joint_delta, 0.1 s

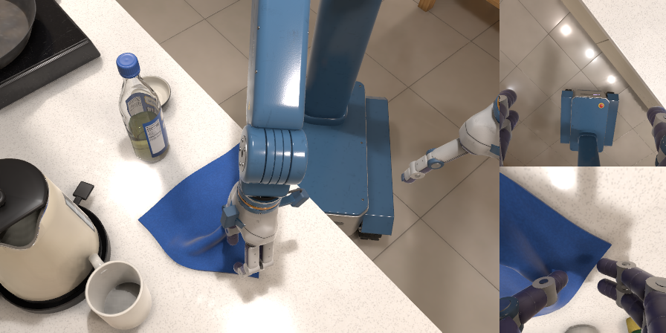R joints 123 -5 65 -8 -50 -21, 701 -215 49, 16 -14 -98, 85 52 6, 29, tips 0 -24 146, 12 22 147, -12 22 147. L joints 142 -17 68 14 -72 97, 619 87 188, 0 0 -100, 1 -100 0, 126, tips 0 75 145, 12 -74 147, -12 -74 147. Torso joints 727. Camera 967 -190 765, -50 -3 -86, -9 100 2

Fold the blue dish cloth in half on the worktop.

R487496506491517512512t500494500i500507500m500506500
